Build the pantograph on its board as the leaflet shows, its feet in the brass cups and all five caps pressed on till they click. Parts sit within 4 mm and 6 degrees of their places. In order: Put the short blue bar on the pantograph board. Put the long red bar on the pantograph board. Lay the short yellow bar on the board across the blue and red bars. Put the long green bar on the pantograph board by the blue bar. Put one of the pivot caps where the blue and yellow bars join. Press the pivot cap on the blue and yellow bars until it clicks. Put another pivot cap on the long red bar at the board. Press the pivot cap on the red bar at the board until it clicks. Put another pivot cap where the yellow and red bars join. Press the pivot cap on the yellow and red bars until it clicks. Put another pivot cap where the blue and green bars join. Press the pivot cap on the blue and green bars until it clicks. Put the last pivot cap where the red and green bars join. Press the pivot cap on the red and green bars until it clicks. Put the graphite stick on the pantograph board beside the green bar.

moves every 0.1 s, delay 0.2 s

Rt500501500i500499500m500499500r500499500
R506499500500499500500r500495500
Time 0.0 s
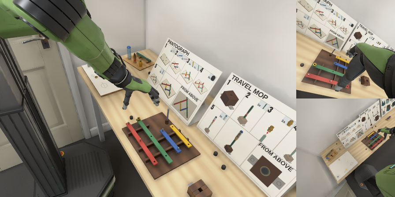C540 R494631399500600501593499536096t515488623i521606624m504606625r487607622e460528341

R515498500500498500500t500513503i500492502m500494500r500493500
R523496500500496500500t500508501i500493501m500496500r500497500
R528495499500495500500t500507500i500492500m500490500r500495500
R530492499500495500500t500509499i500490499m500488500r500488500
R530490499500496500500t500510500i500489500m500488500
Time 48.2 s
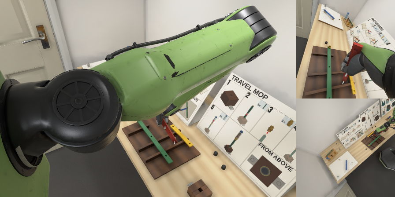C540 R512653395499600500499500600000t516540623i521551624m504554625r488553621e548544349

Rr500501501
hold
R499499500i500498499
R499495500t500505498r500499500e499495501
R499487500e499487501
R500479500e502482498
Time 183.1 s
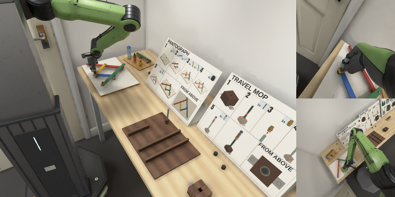C540 R416672525499600500448500585000t515547622i525547624m506547623r490543556e481579476

Ri496487493
Ri498482492
hold
Ri497483492
Ri495487494
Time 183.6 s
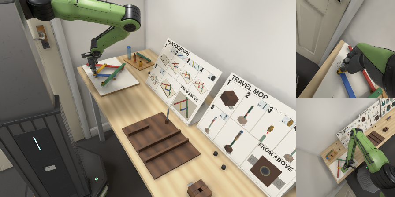C540 R416672525499600500448500585000t515547622i524548625m506547623r490543556e481578476

R504507500i495488494
R504509500
R505510500
hold
hold
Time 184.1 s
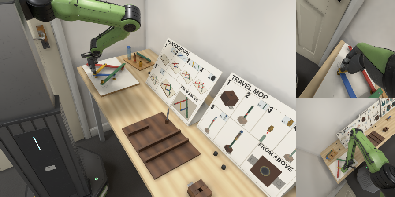C540 R415672525499600500448500585000t515548622i524548625m506547623r490543556e480579476

hold
R506509499
R506507499
hold
hold
hold
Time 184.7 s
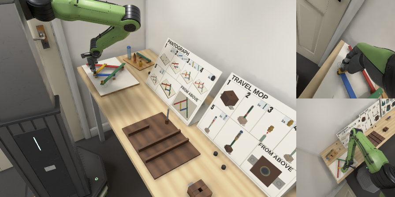C540 R415672525499600500448500585000t515548622i524549625m506547623r490543556e481579476

hold
hold
R505507500
R505505500
R505504500
hold
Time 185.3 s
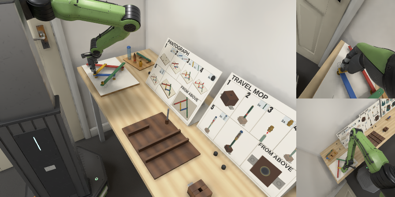C540 R415672525499600500448500585000t515548622i524549625m506547623r490543556e481579476

hold
hold
hold
hold
R504503500e500501495
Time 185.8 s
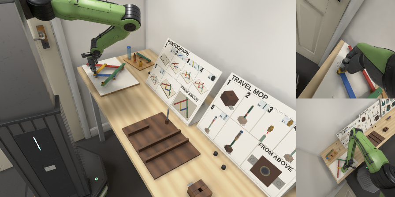C540 R416672525499600500448500585000t515548622i524549625m506547623r490543556e481578476

R504501500
hold
hold
hold
R501500500
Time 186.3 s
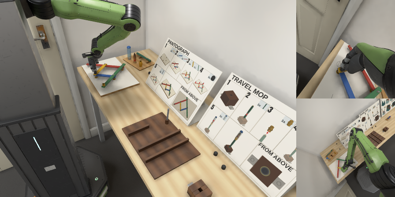C540 R416672525499600499448500585000t515548622i524549625m506547624r490543556e481578475

R501497500e500496499
R501494500e500494499
R500495499
hold
hold
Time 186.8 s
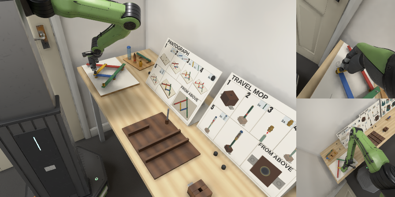C540 R417670525499600499448500585000t515548622i524549625m506547624r490543556e481576475

hold
Rt503521489i496488494m499490494
R500499500t502507496i499498498m500500498r500499503
Rt500487502i501513501m500514501r500499505
Rt500478503i501516500m501520502r500496507
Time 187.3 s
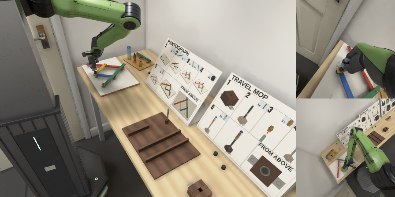C540 R417670525499600499448500585000t515548622i524550625m506548624r490542556e481576475

Rt499477503i500514500m500516502r500498507
Rt499487501i499508500m500509501r500500505
Rm500503500r500501503
hold
Ri500501500
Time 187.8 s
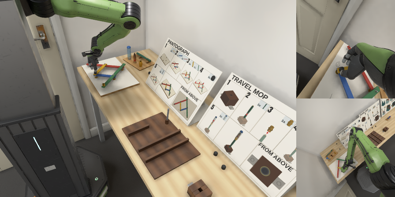C540 R417670525499600499448500585027t515526624i524567625m506568625r490540566e481576475

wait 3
R500501500
R500506500e500507499
R500512500e500512500
R500513500e500513501
R500508500
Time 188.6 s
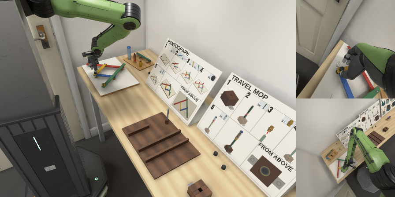C540 R417672525499600499448500585028t515525624i524568625m506569625r490540566e481579474

hold
hold
hold
hold
Rt500504500i500495500m500495500
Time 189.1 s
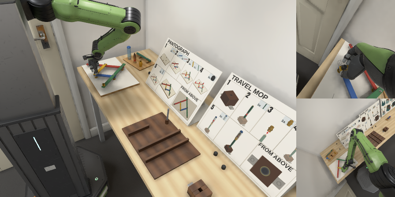C540 R417675525499600500448500585028t515525624i524568625m506569625r490540566e481581474

hold
Rt500504500i500495500m500495500
Rt500504500i500495500m500495500
Ri500495500m500495500
Rt500503500i500494500m500495500
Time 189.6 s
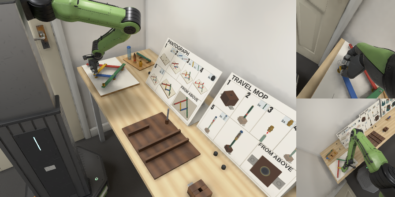C540 R417675525499600500448500585017t515530624i524562626m506562625r490540566e481581474

Rt500503500i500494500m500495500
Rt500499500i500494500m500500499
Rt500502499i500498499m500498499
Rt501508498i499498498m500496498r500500498
Rt501512497i499497498m500495498r500500497
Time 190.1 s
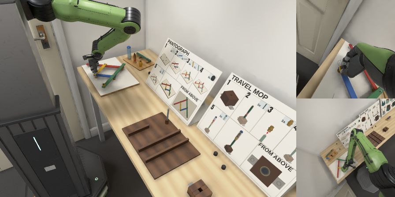C540 R417675525499600500448500585011t515531624i524555626m506559625r490540566e481581474

Rt501510498r500500497
Rr500500497
R499500500i499496499m499495498r500500497
R499499500t500509497r500500497
R499497500r500500497
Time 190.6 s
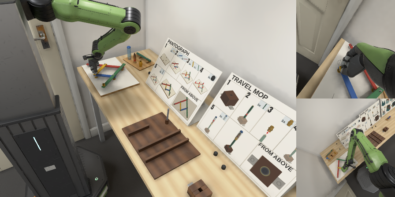C540 R417675525499600499448500585009t515533624i524556625m506558625r490540561e481581474

Ri499496498r500501497
Rm500494498r500501497
Rt501510497
Ri499496499r500501499
Rr500501499
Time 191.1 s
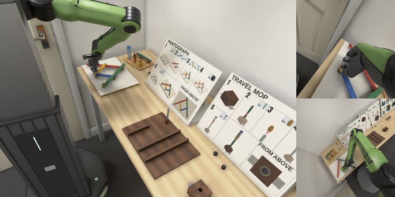C540 R417674525499600499448500585008t515533624i524555625m506558625r490542557e481580474

Rt501511497r500501499
R500501500r500501499
R500503500m500494497e500502501
Rt501512496
Ri499495498
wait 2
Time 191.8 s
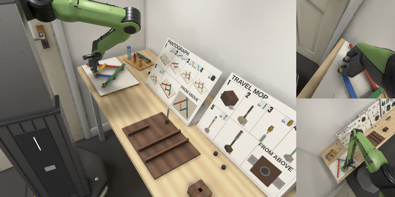C540 R417675525499600499448500585008t515534624i524556625m506558625r490543555e481581475

Rt500507498i499497499m500496498
Rt500502500i500499500m500499500
Rt500499500i500501500m500501500
Rt500498500i500502500m500502500
Rt500497500i500504500m500504500
Rt500495500i500507500m500507500r500500501
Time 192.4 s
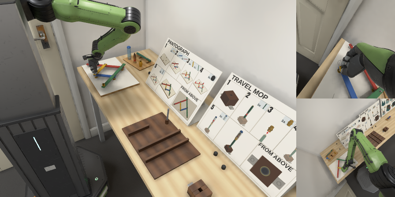C540 R417675525499600499448500585011t515532624i524557625m506559626r490543555e481581475

Rt500491500i500512500m500510500r500499505
Rt500494500
Rr500499505
Rr500499505
Rr500499505
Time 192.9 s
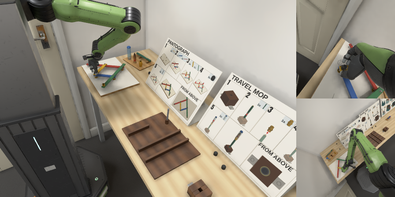C540 R417675525499600499448500585031t515524624i524569625m506570626r490542560e481581475

Ri499500500r500499503
Rr500499502
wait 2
R499499500
R499493500e500494500
R500485500e500485500
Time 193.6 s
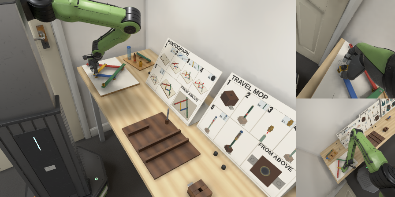C540 R417675525499600499448500585032t515523624i523570625m506570626r490540566e481581475

R500478500e500478502
R500476499e500476502
R501479499e500479498
R501487500
hold
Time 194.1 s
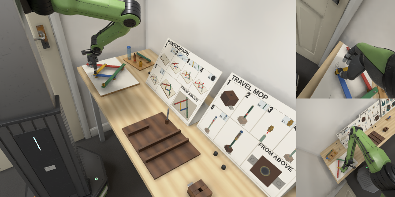C540 R416665525499600499448500585032t515523624i523570625m506570626r490540566e481570475

hold
R499500500
B500500496
B501500487
B503500475
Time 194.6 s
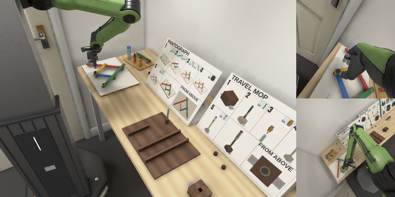C540 R417663525499600499448500585032t515523624i523570625m506570626r490540566e481569474

B504500463
R501500500 B505500453
B506500444
B507500437
B507500430
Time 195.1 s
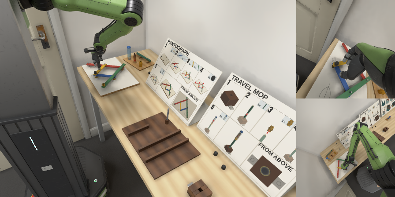C540 R428663520499600499459500591032t515523624i523570625m506570626r490540566e485569460

B507499425
R500500499 B508499422
B509499421
B509499421
B508499423
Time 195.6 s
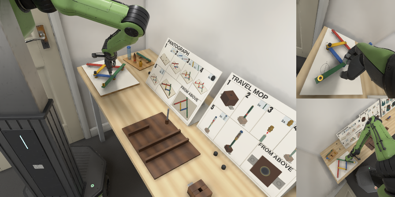C540 R449663503499600500485500599032t515523624i523570625m506570626r490540566e488569429

B507499427
B507499431
B507499437
B506500446
B504500455
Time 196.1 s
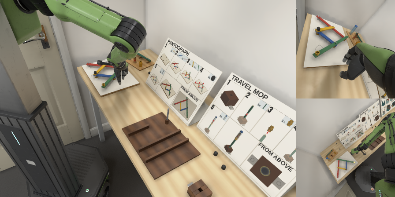C540 R465663482499600500513500599032t515523624i523570625m506570626r490540566e483569400

R500499501 B503500465
B503500475
B502500487
B501500501
B504500518
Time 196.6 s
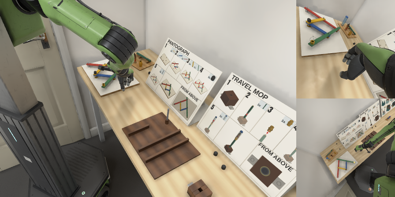C540 R471663470499600500526500596032t515523624i523570625m506570626r490540566e478569389

B510500536
R500499502 B514500552
B517501563
B518501567
B518501563
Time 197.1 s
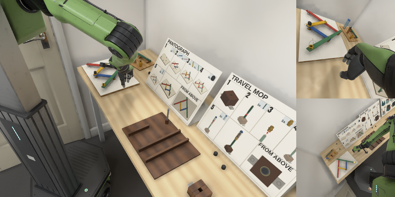C540 R469663485499600500515500599032t515523624i523570625m506570626r490540566e487569410

B515501554
B511500540
B506500522
R500500498
hold
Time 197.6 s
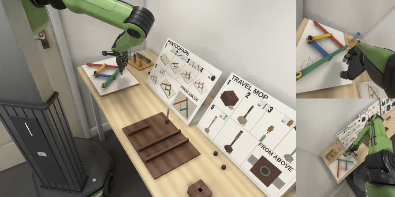C540 R461663513499600500496500600032t515523624i523570625m506570626r490540566e493569438

hold
hold
hold
hold
hold
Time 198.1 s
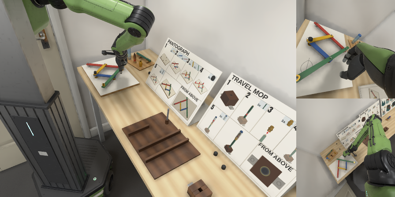C540 R460663512499600500495500600032t515523624i523570625m506570626r490540566e492569438

R506499504500503500500
R513498509500506500500
R517497513500508500500
R519496514500508500500
R522496514500509500500
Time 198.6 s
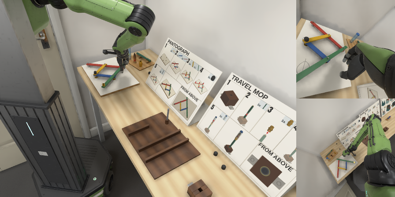C540 R464663515499600500501500600032t515523624i523570625m506570626r490540566e494567441

R523495514500510500500
R524493516500510500500
R525491517500511499500
R525490518500512499500
R525490518500512500500
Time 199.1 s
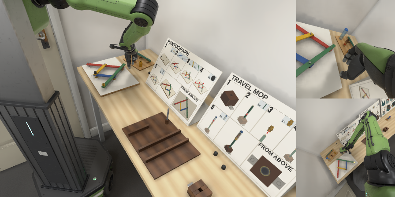C540 R477660523498600500519500598032t515523624i523570625m506570626r490540566e498559452

R526490518500511500500
R526491517500511499500
R524493515500511499500
R523495514500510500500
R521496513500509500500
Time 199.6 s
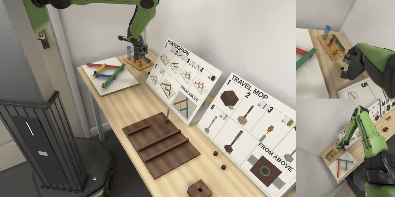C540 R491655532499600501539500592032t515523624i523570625m506570626r490540566e499548468

R519497513500509499500
R517498512500508499500
R514499511500507500500
R509500506
hold
